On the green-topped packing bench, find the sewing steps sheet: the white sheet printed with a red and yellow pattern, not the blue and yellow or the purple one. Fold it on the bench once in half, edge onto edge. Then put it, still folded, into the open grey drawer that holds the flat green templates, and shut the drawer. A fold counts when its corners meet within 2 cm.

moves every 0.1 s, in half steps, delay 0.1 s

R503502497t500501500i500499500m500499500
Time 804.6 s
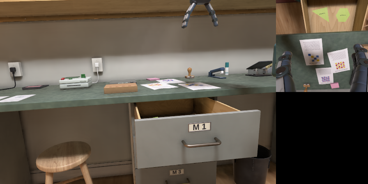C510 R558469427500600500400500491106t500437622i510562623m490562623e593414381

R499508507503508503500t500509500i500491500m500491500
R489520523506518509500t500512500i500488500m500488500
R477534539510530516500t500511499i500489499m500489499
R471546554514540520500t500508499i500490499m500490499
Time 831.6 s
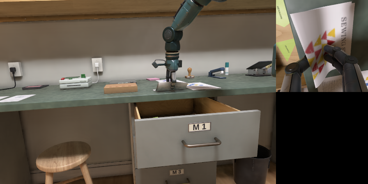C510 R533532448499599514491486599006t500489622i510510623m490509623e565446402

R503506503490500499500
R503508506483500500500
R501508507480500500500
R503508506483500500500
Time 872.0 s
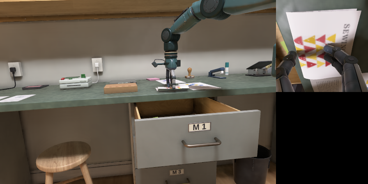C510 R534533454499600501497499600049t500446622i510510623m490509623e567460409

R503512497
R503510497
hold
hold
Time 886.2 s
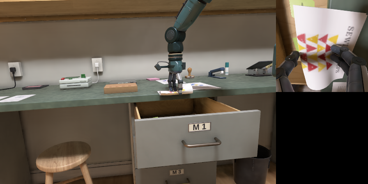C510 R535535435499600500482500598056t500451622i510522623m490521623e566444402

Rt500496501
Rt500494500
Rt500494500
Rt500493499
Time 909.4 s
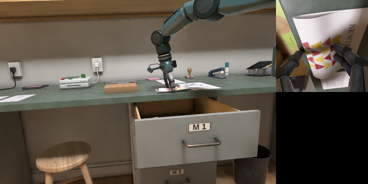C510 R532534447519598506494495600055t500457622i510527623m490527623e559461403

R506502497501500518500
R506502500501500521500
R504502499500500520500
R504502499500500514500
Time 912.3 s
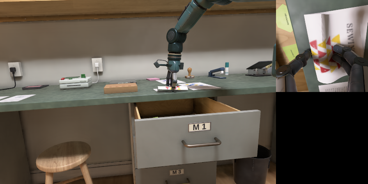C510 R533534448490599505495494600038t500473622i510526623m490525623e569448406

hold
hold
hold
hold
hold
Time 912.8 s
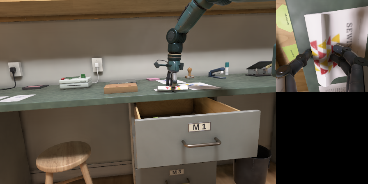C510 R533534448490599505495494600035t500474622i510526623m490520623e569448406

hold
Rt500507500i500493500m500495500
hold
hold
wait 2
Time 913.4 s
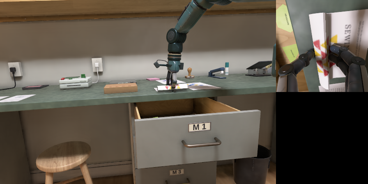C510 R533534448490599505495494600024t500480622i510520623m490517623e569448406

hold
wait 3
R503500497506502500500
R501502496511502497500
R501502496513500496500
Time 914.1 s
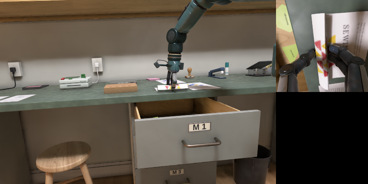C510 R533534448490599507496493600023t500480622i510519623m490516623e568447406

R501502496511500497500t500501500
R501502499
Rt500501501
R503502500501500499500
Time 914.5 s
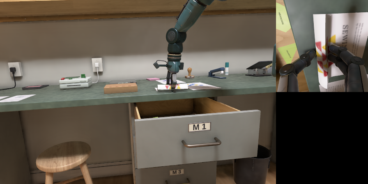C510 R533534447492599514496485599022t500481622i510519623m490516623e567445403

hold
hold
Rt500503500i500494500m500497500
Rt500507499
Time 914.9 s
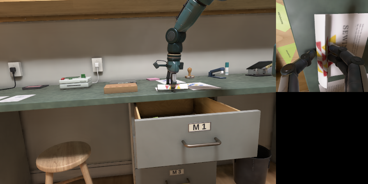C510 R533534447493599515496485599022t500482623i510519623m490516623e567445403

Rt500510498m500497500
Rt500510498
hold
Rt500503499
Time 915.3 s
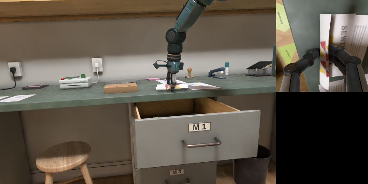C510 R533534447493599515496485599013t500487622i510515623m490515623e567445403

Rt500499500
Rt500498500
Rt500497500
Rt500495499
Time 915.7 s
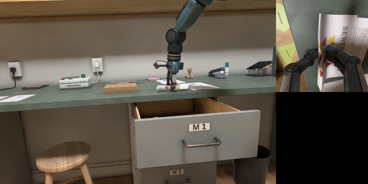C510 R533534447493599515496485599012t500487622i510514623m490513623e567445403

Rt500493499
Rt500493499
Rt500496500
Rt500500501
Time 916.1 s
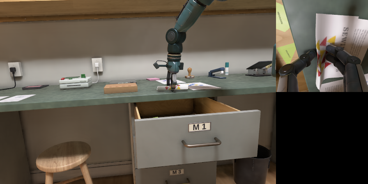C510 R533534447493599515496485599018t500481621i510514623m490513623e567445403

Rt500506502
hold
Rt500505501
hold
hold
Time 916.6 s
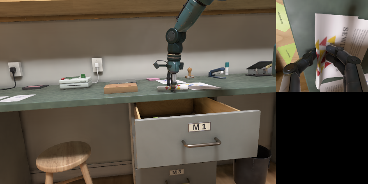C510 R533534447493599515496485599013t500486623i510514623m490513623e567445403

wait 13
R501498499
R500490500
R499480501
R497472500
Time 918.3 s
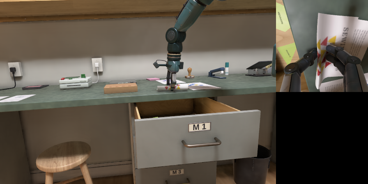C510 R533533448493599515496485599012t500487623i510514623m490513623e567445403

R499466501
R497460503
R499456504497500497500
R499456504497500494500
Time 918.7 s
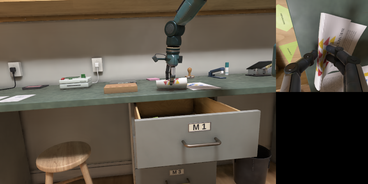C510 R532526448493599515496485599012t500487623i510514623m490513623e568441402

R499456504497500494500
R499456504497500494500
R500456506497500494500
R500458506
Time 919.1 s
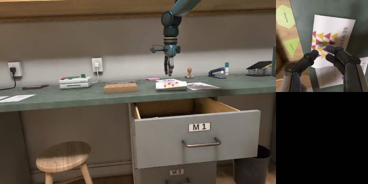C510 R531515450497599512495488599012t500487623i510514623m490513623e568440401

R503512494501500501500
hold
hold
hold
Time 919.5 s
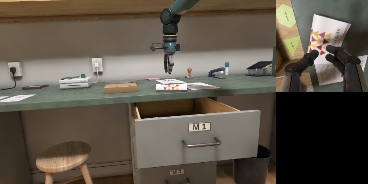C510 R531514450498599512495488599012t500487623i510514623m490513623e568440401

hold
hold
R503496500
R503488500
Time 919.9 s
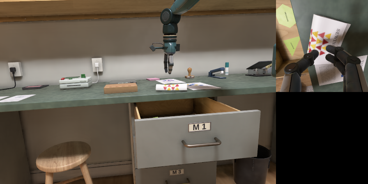C510 R531514450498599512495488599012t500487623i510514623m490513623e568440401

R503480500499500499500
R503476500497500497500
R501476501
R503480500499500499500
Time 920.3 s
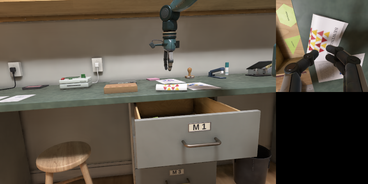C510 R531510450499599511495489599012t500487623i510514623m490513623e568440401

R504488499
hold
hold
hold
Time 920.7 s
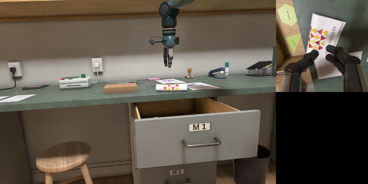C510 R531507451500599510495490599012t500487623i510514623m490513623e568441401

Rt500483500i500494500m500496500
Rt500476501
Rt500474502m500496500
Rt500477500
Rt500483499
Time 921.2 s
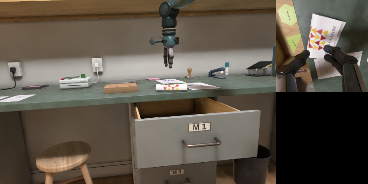C510 R531507451500599510495490599028t500466624i510509623m490509623e568441401

Rt500485498
Rt500489499
Rt500491499
Rt500492499
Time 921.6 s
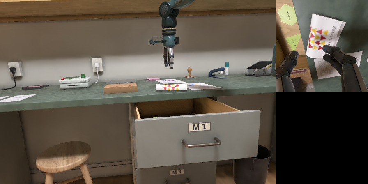C510 R531507451500599510495490599047t500447623i510508623m490508623e568441401

Rt500492498
Rt500492498
Rt500492497
R501502496t500492497
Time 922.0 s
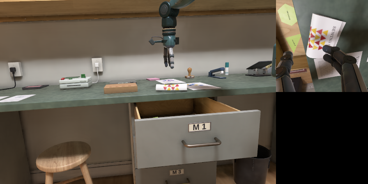C510 R531507451500599510495490599057t500437622i510508623m490508623e568441401

R503512492503506500500t500492496
R504526487506512500500t500492496
R506538480508518500500t500495497
R507546476511524500500
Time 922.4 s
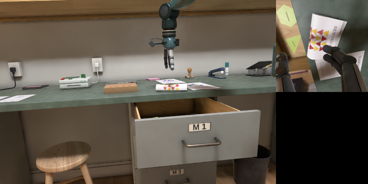C510 R531510450500599513499487599067t500427617i510508623m490508623e567440400

R507548476513526499500t500501500
R507548476513524499500t500501500
R506540480508518500500
R504528484506512500500t500499499
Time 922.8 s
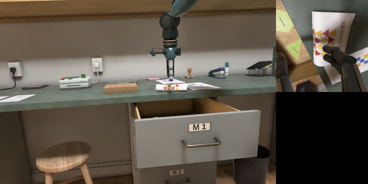C510 R532520445504598521518479596068t500426616i510508623m490508623e565438396

R503514492504508499500
hold
Rt500499500
R504500499
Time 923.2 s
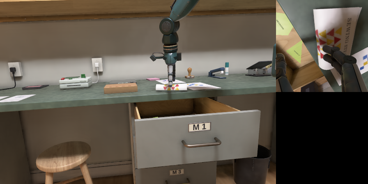C510 R532524443506597523524476594069t500425616i510508623m490508623e563439395

hold
R501502499t500501501
R503510500
R504518501
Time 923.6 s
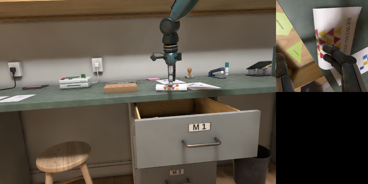C510 R532524443506597523523476594070t500424616i510508623m490508623e563439395

R504522504t500501500
R503522506
R504518510
R506514514t500499499
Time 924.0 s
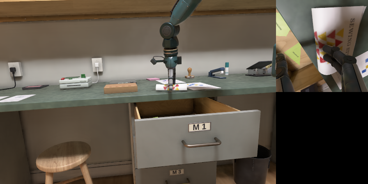C510 R533528445506597523523476594068t500426616i510508623m490508623e562442397

R507514513
R504518510
R503520508t500499500
R504520507
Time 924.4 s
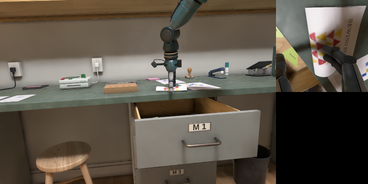C510 R533532448506597523523476594069t500425616i510508623m490508623e562445399

R504516504
R504512501t500501501
Ri500501500
hold
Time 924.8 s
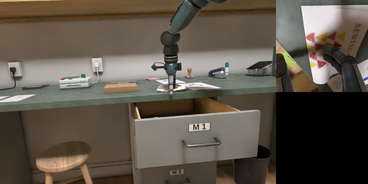C510 R534535449506597524523476594069t500424616i510507623m490508623e562448401

Rt500501500
hold
R503504497501498501500
R503504492504494501500t500499499
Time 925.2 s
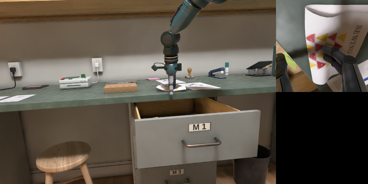C510 R534535449505597524523475594068t500426616i510507623m490508623e562447401

R503504486510490501500
R503504477518486501500
R504504473523484500500t500499500
R503506472524484499500
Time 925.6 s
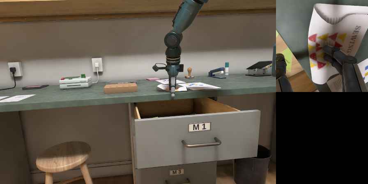C510 R534536446502593536514464592070t500424616i510508623m490509623e561442396

R502506473527484496500
R503506475528486497500t500501501
R503508477530490499500
R502508479530490499500
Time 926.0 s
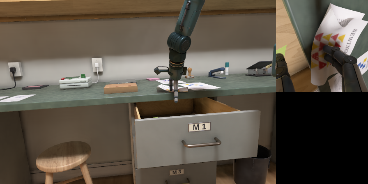C510 R534536442500585552504448585070t500424616i510508623m490510623e557440391

R502508479530490499500t500501500
R501508482531492500500
R500508483531494500500
R499506487525494500500t500499499e478522469
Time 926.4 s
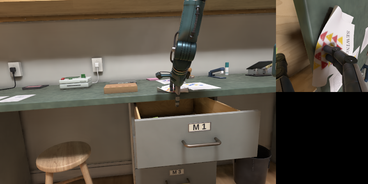C510 R534537438496571570499430571070t500426616i510509623m490511624e552443386

R500504489520496500500e489524455
R501504487520496500500e500526449
R506504489520496500500t500499500e504528456
R506502492517498500500e506522460
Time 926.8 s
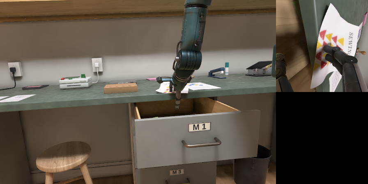C510 R533537436493559580496420559071t500425616i510509623m490511624e549449379

R504502496513500501500e504518470
R503502497t500501501
hold
hold
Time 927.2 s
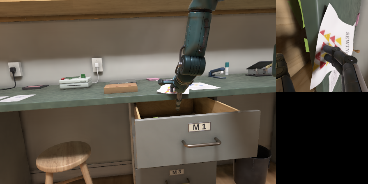C510 R534537435493553584496415553070t500424616i510509623m490509624e550454373

Rt500501501
Rt500501500
R500502500500502503500
R500502500500504508500e509504480
R501502499500510511500t500499500e511506469
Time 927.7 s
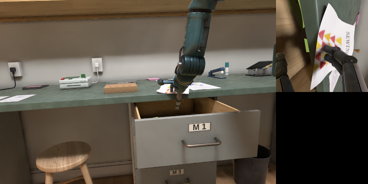C510 R533537435493553584498415553069t500426617i510509623m490509623e550454373

R501502499500518514500t500498499
R500502503500522511500t500499500e492506483
R499502504500526506500
R499502501500528500500
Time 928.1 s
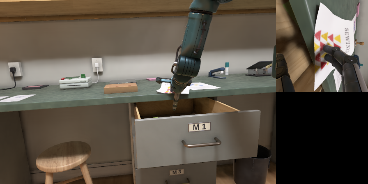C510 R533537436500553585513416552070t500424616i510509623m490509623e551457369

R497502503500530500500t500501501
R499504501500526497500
R500504497500520492500
R501504493500514486500t500501500
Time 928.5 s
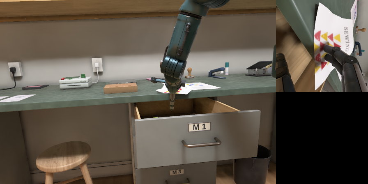C510 R533537436520552583521415548070t500425617i510509623m490510624e544460368

R501504490500506486500
R501504493500502489500t500500499
R503504497500500494500t500498499
hold
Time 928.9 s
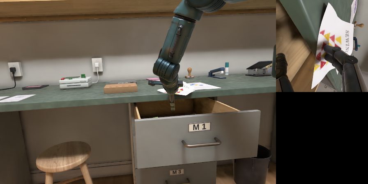C510 R533538434527550582516413548070t500426616i510510623m490510624e542462367

R503502500
Rt500501500
Rt500511505
Rt500515507
Rt500533511
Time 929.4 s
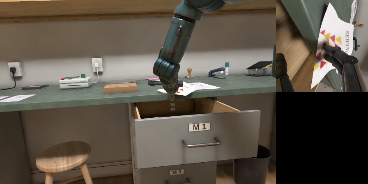C510 R533538434527550582516413548069t500427617i510510624m490510624e542462367

Rt500533508
Rt500528504
Rt500519499
Rt500514497
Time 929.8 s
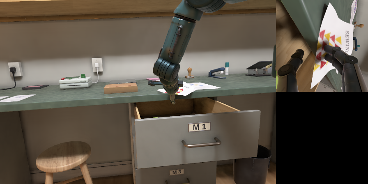C510 R533538434527550582516413548034t500462628i510510624m490510624e542462367

Rt500513496
Rt500510496
hold
hold
